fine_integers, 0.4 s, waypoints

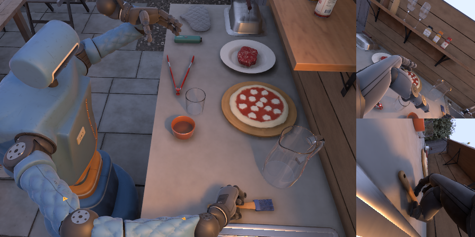R 761 -307 6, 66 8 -74, 5 99 15, 5, tips 17 29 108, 25 57 109, 6 44 66, -13 42 59. L 497 139 339, 60 -73 -34, -77 -63 0, 96, tips 17 13 122, 29 -106 124, 6 -107 125, -18 -107 121. Camera 586 -653 840, -3 64 -77, 100 5 0
76111,-30729,587,1310,24118,1635,478,1716,2949,10766,2490,5748,10879,560,4405,6564,-1340,4166,5866,49663,13861,33925,20190,-9534,14165,9600,1684,1262,12196,2906,-10595,12350,560,-10686,12460,-1799,-10704,12098

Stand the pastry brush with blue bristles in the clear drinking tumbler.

72705,-30693,187,1196,24129,1576,0,1798,3212,10622,2488,5446,10723,560,4407,6553,-1328,4172,5860,49668,13823,33966,20190,-9537,14178,9600,1683,1261,12197,2905,-10594,12350,560,-10685,12460,-1800,-10705,12098
